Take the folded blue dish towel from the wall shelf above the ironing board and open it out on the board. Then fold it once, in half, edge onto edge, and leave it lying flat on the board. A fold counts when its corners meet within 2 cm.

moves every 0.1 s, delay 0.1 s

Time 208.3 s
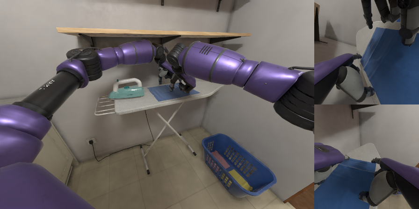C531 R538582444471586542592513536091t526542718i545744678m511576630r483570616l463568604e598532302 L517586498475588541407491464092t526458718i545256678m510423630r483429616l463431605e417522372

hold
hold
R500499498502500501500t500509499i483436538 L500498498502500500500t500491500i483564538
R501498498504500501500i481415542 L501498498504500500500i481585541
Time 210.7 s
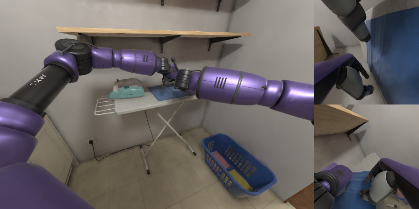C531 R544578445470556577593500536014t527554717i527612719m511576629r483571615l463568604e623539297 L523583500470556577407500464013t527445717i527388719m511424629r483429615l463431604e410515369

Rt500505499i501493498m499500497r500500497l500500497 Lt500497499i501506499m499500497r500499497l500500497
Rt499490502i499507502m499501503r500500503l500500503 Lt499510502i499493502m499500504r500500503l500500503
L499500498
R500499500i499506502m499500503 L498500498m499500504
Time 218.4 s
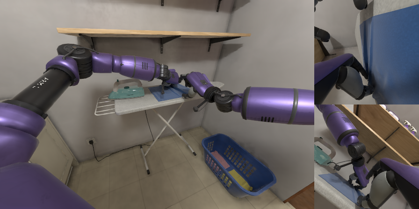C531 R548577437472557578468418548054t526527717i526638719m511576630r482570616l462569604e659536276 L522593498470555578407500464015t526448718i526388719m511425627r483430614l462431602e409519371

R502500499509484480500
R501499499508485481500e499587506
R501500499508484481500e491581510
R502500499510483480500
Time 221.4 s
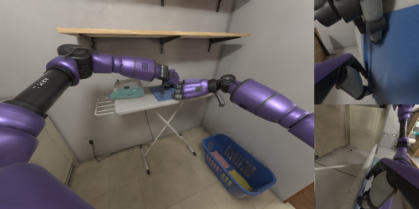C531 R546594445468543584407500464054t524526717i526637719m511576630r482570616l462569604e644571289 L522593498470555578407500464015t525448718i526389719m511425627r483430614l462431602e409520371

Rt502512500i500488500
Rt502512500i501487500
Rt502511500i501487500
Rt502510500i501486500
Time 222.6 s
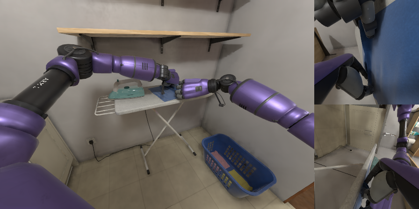C531 R546593445467543584407499464000t527564714i529599716m511575624r483570611l463569600e643571289 L522593498470555578407500464015t525448718i526389719m511425627r483430614l462431602e409520371

Rt500495502i499502501m500500494r500501495l501501496
Rt500493503i499504502m500500495r500501495l501501496
Ri499504502m500500495r500501495l500501496
Rt500495502i499504502m500501495r500501495l500501496
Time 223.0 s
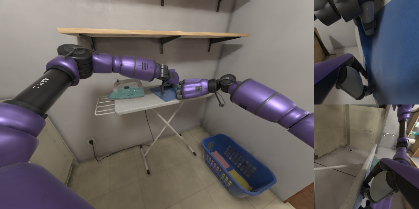C531 R546593445467543584407499464000t526561715i528598717m511576618r483571605l463571595e643571289 L522593498470555578407500464015t525448718i526388719m511425627r483430614l462431602e409520371

Rm500502498r499502498l500500498
Ri499504502m500501502r499501501l501499502
Rm499500505r500500504l501499504
Rm499499507r500499505l501499505
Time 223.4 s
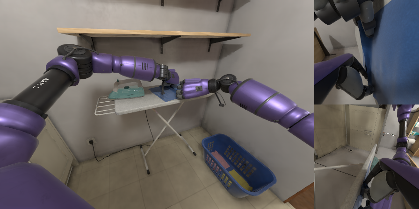C531 R546593445467543584407499464004t526558717i528600718m512577616r482572603l462571594e644571289 L522593498470555578407500464015t525448718i526389719m511425627r483430614l462431602e409520371

Rm499499506r500499505l501499504
Rm500500505r500499504l501499504
Rt501499501m500500504r500499504
Rm500500503l500499503
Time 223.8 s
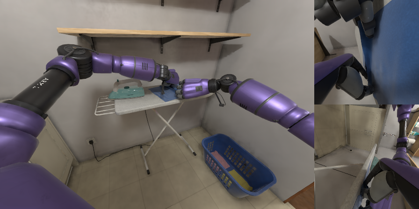C531 R546593445467543584407499464004t526558717i528600718m511576623r483571610l463569599e644571289 L522593498470555578407500464015t525448718i526389719m511425627r483430614l462431602e409520371

Rm500500503r500500502
hold
Rt501500500r500500501l501500501
Rm500500501r500500501
Rr500500501
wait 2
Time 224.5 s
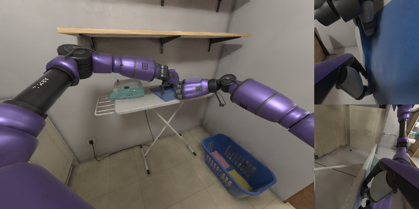C531 R546593445468543584407500464004t526558717i528600718m511576627r483571613l463568602e644571289 L522593498470555578407500464015t525448718i526389719m511425627r483430614l462431602e409520371

Rt501502500i500500501 L498503499498500503500
Rt501510498i501492498m500500498r500500498l500501498 L497503498497500505500
Rt503521494i503482494m500500494r500500495l501501496 L495503498498500504500
R499503501t503527491i504474490l501501496 L492504497t500504500i500498500m500499502r500500502l501500502
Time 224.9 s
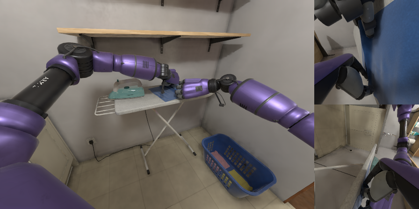C531 R546593445467543584407499464000t526563716i528598719m511576626r483571612l463569601e643571289 L522593498468555577407496464017t526448718i526386720m511424628r483430614l462431602e410518370

Ri504477491m500500494r500501495l501501496 L491504497t500510500i500491499
Rm500500495r500501495l501501496 L491504497i500490499
Rt502519493m500500495r500501495l501501496 L492503497i501492499
Rt502520493i504478491m500500495r499501495l500501496 L493503497
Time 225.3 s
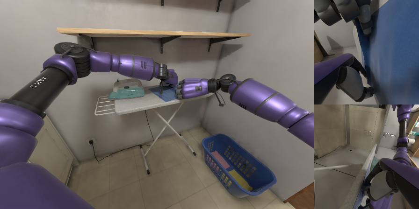C531 R546593445467544584407499464000t527569715i529594717m511577619r483572605l463570595e643571289 L519593497468555577407496464032t526457718i525376719m511423630r483430616l463431604e407518370

R501503500m500500495r499501495l500501496 Li502499500
Rm500501495r499501496l500501496 Li502502500
Ri504477491m500501496r500502497l500501497 Li502504500
Rm500502496r500502498l500501498 Li502505500
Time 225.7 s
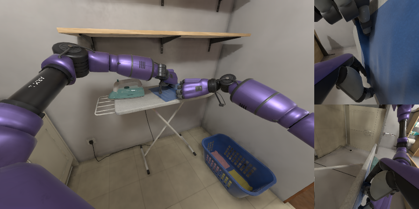C531 R546593445467543584407499464000t527569715i529594718m512578613r482572600l462572590e643571289 L518593496468555577407496464034t526458718i526372719m511423630r483429616l463431604e405518370

Rr499503498l500501499 Li502506501
Rt502521493i504477491 Li502507500
L498504499i502508500
L496504499i502509500
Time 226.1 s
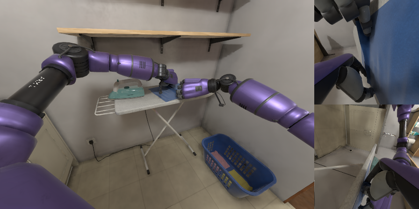C531 R546593445467543584407499464000t527569715i529594718m512579610r482575598l461573589e643571289 L518592496468555577407496464034t526458718i526373720m511423629r483429616l463431604e405518370

Rt502522492i504476490 L495504498
L494504498i502509499
L495505499
L495505499i502508498
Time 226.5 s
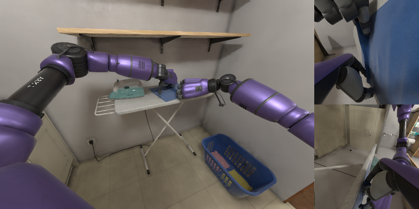C531 R546593445467543584407499464000t527569715i529594718m512579610r482575598l461573589e643571289 L517592496468555577407496464032t526458718i526377720m511423629r483429616l463431604e404518370

L495505499
L495504499
L496504499
L496505498
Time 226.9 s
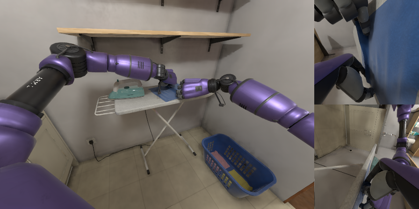C531 R546593445467544584407499464000t527569715i529594718m512579610r482575598l461573589e643571289 L516592496468555577407496464031t526458718i527379719m511423629r483429616l463431604e403518370

L496505498i501504500e515502502
L496505499e514503502
L496505499e514507504
L495505499
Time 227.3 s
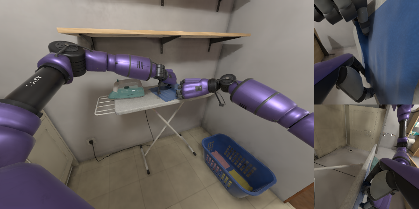C531 R546593445467543584407499464000t527569715i529594718m512579610r482575598l461573589e643571289 L515592495468555578407497464031t526458718i526378720m511423629r483429616l463431604e403517369

L495505499
L496505499
L496505499i501505499
L495505499
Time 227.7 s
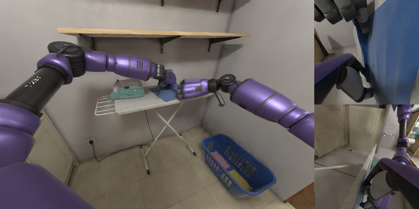C531 R546593445467543584407499464000t527569715i529594718m512579610r482575598l461573589e643571289 L515593495468555577407496464031t526458718i526378720m511423629r483429616l463431604e402517369

L495505499
hold
L497504499
hold
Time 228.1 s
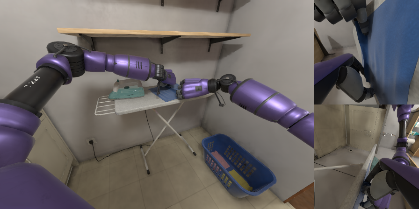C531 R546593445467543584407499464000t527569715i529594718m512579610r482575598l461573589e643571289 L514593495468555577407496464031t526458718i526378719m511423629r483429616l463431604e401517369

Li502504499
hold
hold
hold
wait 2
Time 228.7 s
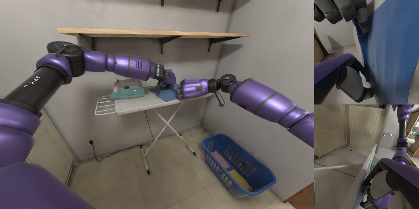C531 R546593445467543584407499464000t527569715i529594718m512579610r482575598l461573589e643571289 L514593495468555577407496464031t526458718i526378719m511423630r483429616l463431604e401517369

Li501504500
hold
hold
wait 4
Li501503500
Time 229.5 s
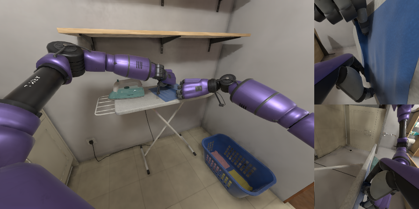C531 R546593445467543584407499464000t527569715i529594718m512579610r482575598l461573589e643571289 L514593495468555577407496464031t526458718i526378719m511423629r483429616l463431604e401517369

hold
hold
hold
L498504500
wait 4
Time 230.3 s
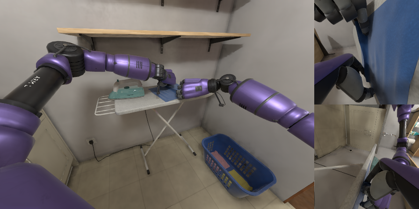C531 R546593445467543584407499464000t527569715i529594718m512579610r482575598l461573589e643571289 L514593495468555577407496464031t526458718i526378720m511423629r483429616l463431604e401517369

Li502503499
hold
hold
Li501502499
hold
Li501503500
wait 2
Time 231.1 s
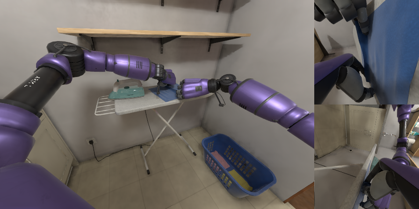C531 R546593445467543584407499464000t527569715i529594718m512579610r482575598l461573589e643571289 L514593495468555577407496464032t526458718i527378719m511423629r483429616l463431604e401517369

hold
hold
hold
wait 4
Li500503500
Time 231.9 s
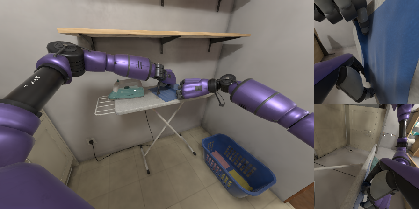C531 R546593445467543584407499464000t527569715i529594718m512579610r482575598l461573589e643571289 L514593495468555577407496464031t526458718i527378719m511423629r483429616l463431604e401517369

hold
hold
hold
Li501502500
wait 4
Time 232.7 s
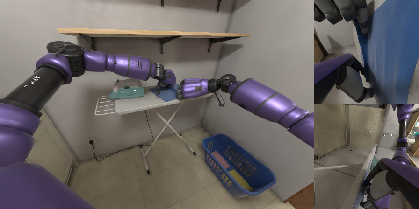C531 R546593445467543584407499464000t527569715i529594718m512579610r482575598l461573589e643571289 L514593495468555577407496464031t526458718i526378719m511424629r483429616l463431604e401517369

hold
Li502502500
hold
hold
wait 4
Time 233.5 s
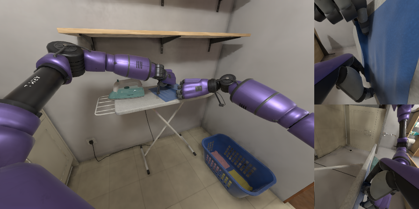C531 R546593445467543584407499464000t527569715i529594718m512579610r482575598l461573589e643571289 L514592495468555577407496464031t526458718i527378719m511423629r483429616l463431604e401517369

hold
Li501502500
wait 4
Li500502500
hold
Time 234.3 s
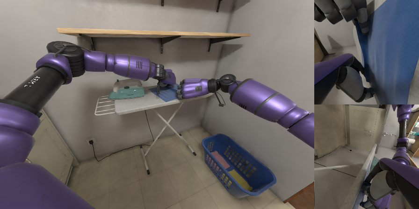C531 R546593445467543584407499464000t527569715i529594718m512579610r482575598l461573589e643571289 L514592495468555577407496464031t526458718i527378719m511423629r483429616l463431604e401517369

hold
hold
hold
hold
Li501501500
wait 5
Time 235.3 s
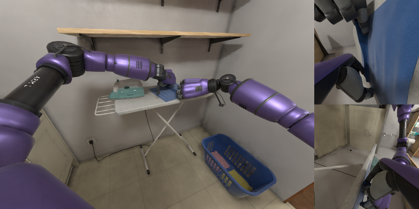C531 R546593445467543584407499464000t527569715i529594718m512579610r482575598l461573589e643571289 L514593495468555577407496464031t526458718i526378719m511424629r483429616l463431604e401517369

hold
hold
hold
Li502501500
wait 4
Li501501500
hold
hold
L498503499498500503500
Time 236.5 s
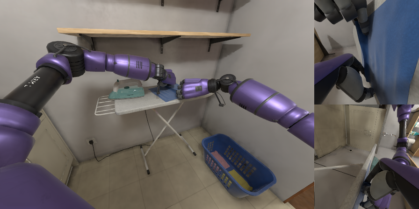C531 R546593445467543584407499464000t527569715i529594718m512579610r482575598l461573589e643571289 L514592495468555577407496464031t526458718i527378719m511423629r483429616l463431604e401517369

L499503499498500505500i500501500
L499503500498500504500
hold
L498503500i501502500
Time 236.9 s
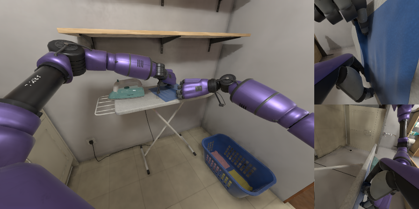C531 R546593445467543584407499464000t527569715i529594718m512579610r482575598l461573589e643571289 L514592495466555577407493464032t526458718i526377719m511423629r483429616l463431604e403516369

hold
hold
hold
hold
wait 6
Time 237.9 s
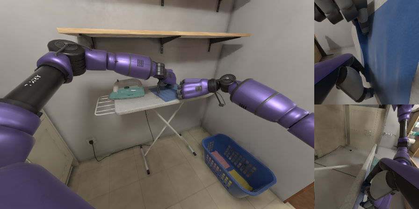C531 R546593445467543584407499464000t527569715i529594718m512579610r482575598l461573589e643571289 L514592495466555577407493465032t526458718i526377720m511423629r483429616l463431604e403515369

L495503498t500502500i501501500
L492503497499499500500
L489504496i501501499
L489504497500500500500
L492502498
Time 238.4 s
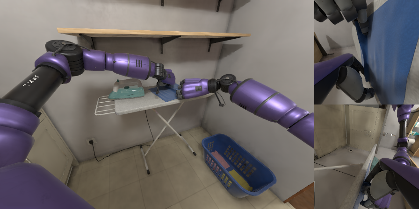C531 R546593445467543584407499464000t527569715i529594718m512579610r482575598l461573589e643571289 L512592494467555577407494464034t526460718i526375720m511423630r483429616l463431604e400516368

L495499499i501503500
hold
L498499499499499501500
hold
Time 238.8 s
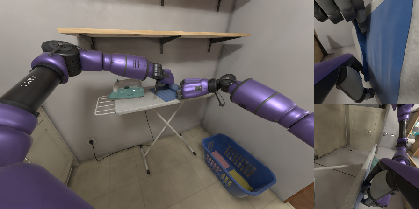C531 R546593445467543584407499464000t527569715i529594718m512579610r482575598l461573589e643571289 L510592493467555577407494465034t526460718i527376719m511423629r483429616l463431604e398516368

hold
hold
hold
Lt500494500i499505500
L500499500i499504500
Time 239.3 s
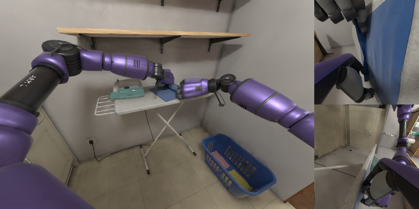C531 R546593445467544584407499464000t527569715i529594718m512579610r482575598l461573589e643571289 L510592493467555576407494464034t526460718i527377719m511423629r483429616l463431604e398516368

L501499500t500494500i499504500
L502499500t500495500i500505500
L503499500t500496500
L503500500500500499500t500496500i500505500
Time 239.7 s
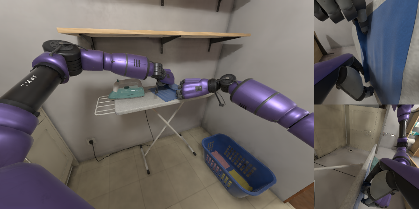C531 R546593445467544584407499464000t527569715i529594718m512579610r482575598l461573589e643571289 L510592494466555576407493464023t526452718i526382720m511423629r483429616l463431604e399516368

L503500500t500496500i500505500
L502500500t500496500i500505500
L502499500t500496500i500505500
L502500500t500496500i500506500
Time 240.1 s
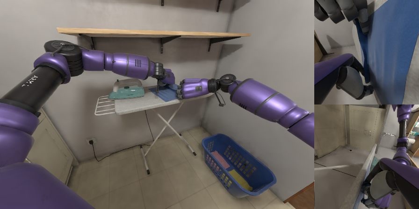C531 R546593445467544584407499464000t527569715i529594718m512579610r482575598l461573589e643571289 L512592494467556576407494464015t526447718i527388720m511423629r483429616l463431604e400516368

L502500501501500499500t500496500i500506500
L502500500t500496500i501506500
L502500500t500496500i501506500
L503500500t500496500i501506500
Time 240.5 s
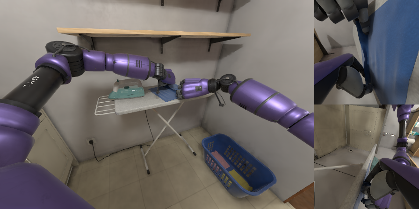C531 R546593445467544584407499464000t527569715i529594718m512579610r482575598l461573589e643571289 L513592494467555577407495464007t527442718i528395720m511423629r483429616l463431604e401517369

L503500500t499496500i500506500
L502500500t499496500i500506500e515505503
L502500500t500496500i501506500
L502500500t500496500i501507500
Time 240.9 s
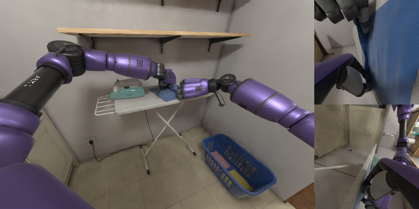C531 R546593445467544584407499464000t527569715i529594718m512579610r482575598l461573589e643570289 L514592495467555577407495464000t526437718i528402720m511423629r483429616l463431604e402516369

L502500500500500499500t500496500i501507500
L502501500t500496500i501508499
L501501500t500495500
Lt500495500
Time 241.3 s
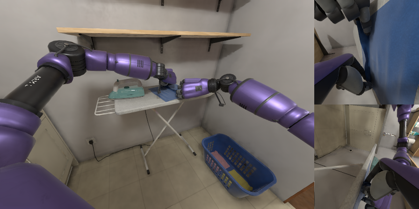C531 R546593445467543584407499464000t527569715i529594718m512579610r482575598l461573589e643571289 L515592495468556577407496464000t526434718i529408720m511423629r483429616l463431604e403516369

Lt500493498i501507498
Lt502482494i503519494m500500496r500500496l500500496
Lt503471489i505529488m500501494r500500495l501500495
Lt503468488i506533487r500500495l501499495
Lm500500494r500500495l501499496
